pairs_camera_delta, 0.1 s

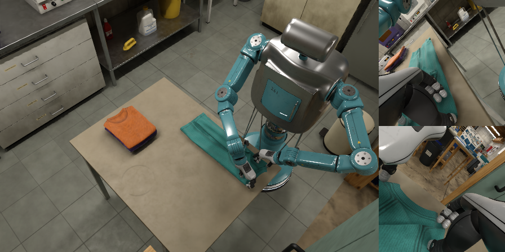R 279 267 1488, -3 57 82, 61 66 -44, 36, tips 15 21 124, 21 72 125, 4 72 125. L 379 189 1547, -3 57 82, 81 50 -32, 35, tips 15 -21 124, 21 -71 125, 4 -71 125. Base. Camera 1381, 2 -57 -82

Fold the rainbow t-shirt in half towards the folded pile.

R: position x=+0 y=+2 z=+4 rotation rx=-0.1 ry=+0.1 rz=-0.1 grip=-1 thumb thumb_x=+1 thumb_y=+1 thumb_z=+0 index index_x=+0 index_y=+0 index_z=+0 middle middle_x=+0 middle_y=+0 middle_z=+0 | L: position x=+1 y=+3 z=+3 rotation rx=-0.1 ry=+0.4 rz=-0.3 grip=+3 thumb thumb_x=+0 thumb_y=+0 thumb_z=+0 index index_x=+0 index_y=-3 index_z=+1 middle middle_x=-1 middle_y=-2 middle_z=+1 | base forward=+0 left=+0 turn_left=+0.0
